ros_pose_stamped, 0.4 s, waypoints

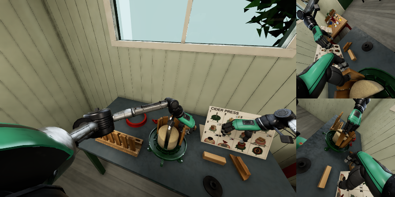R 563 -265 271, 0 0 -100, 13 99 0, 65, tips 15 6 124, 21 87 126, 4 87 126, -13 87 122, -27 89 109. L 509 -18 261, 12 0 -99, -7 100 -1, 9, tips 15 -31 124, 24 -55 125, 6 -55 125, -10 -43 56, -22 -42 51. Base. Camera 82 35 770, 75 32 -58, 39 -92 0
right_pose: {position: {x: 0.5633, y: -0.2653, z: 0.2715}, orientation: {x: 0.064, y: 0.998, z: 0.000, w: 0.001}}
right_gripper: {position: 0.0655}
right_thumb: {thumb_x: 0.0152, thumb_y: 0.0064, thumb_z: 0.1245}
right_index: {index_x: 0.0207, index_y: 0.0869, index_z: 0.1257}
right_middle: {middle_x: 0.0041, middle_y: 0.0869, middle_z: 0.1258}
right_ring: {ring_x: -0.0129, ring_y: 0.0868, ring_z: 0.1216}
right_little: {little_x: -0.0274, little_y: 0.0888, little_z: 0.1093}
left_pose: {position: {x: 0.5088, y: -0.0184, z: 0.2607}, orientation: {x: -0.036, y: 0.997, z: -0.001, w: 0.062}}
left_gripper: {position: 0.0086}
left_thumb: {thumb_x: 0.0147, thumb_y: -0.0314, thumb_z: 0.1242}
left_index: {index_x: 0.0238, index_y: -0.0549, index_z: 0.1249}
left_middle: {middle_x: 0.0059, middle_y: -0.0552, middle_z: 0.1250}
left_ring: {ring_x: -0.0103, ring_y: -0.0430, ring_z: 0.0560}
left_little: {little_x: -0.0220, little_y: -0.0423, little_z: 0.0508}
base: {forward: 0.0000, left: 0.0000, turn_left: 0.000}

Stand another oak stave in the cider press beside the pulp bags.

right_pose: {position: {x: 0.5632, y: -0.2655, z: 0.2715}, orientation: {x: 0.064, y: 0.998, z: 0.000, w: 0.001}}
right_gripper: {position: 0.0648}
right_thumb: {thumb_x: 0.0149, thumb_y: 0.0063, thumb_z: 0.1245}
right_middle: {middle_x: 0.0041, middle_y: 0.0871, middle_z: 0.1259}
right_ring: {ring_x: -0.0128, ring_y: 0.0876, ring_z: 0.1216}
right_little: {little_x: -0.0274, little_y: 0.0885, little_z: 0.1094}
left_pose: {position: {x: 0.5104, y: -0.0208, z: 0.2507}, orientation: {x: -0.045, y: 0.997, z: 0.007, w: 0.069}}
left_gripper: {position: 0.0000}
left_thumb: {thumb_x: 0.0162, thumb_y: -0.0514, thumb_z: 0.1177}
left_index: {index_x: 0.0216, index_y: -0.0451, index_z: 0.1210}
left_middle: {middle_x: 0.0053, middle_y: -0.0452, middle_z: 0.1200}
left_ring: {ring_x: -0.0107, ring_y: -0.0425, ring_z: 0.0558}
left_little: {little_x: -0.0216, little_y: -0.0423, little_z: 0.0507}
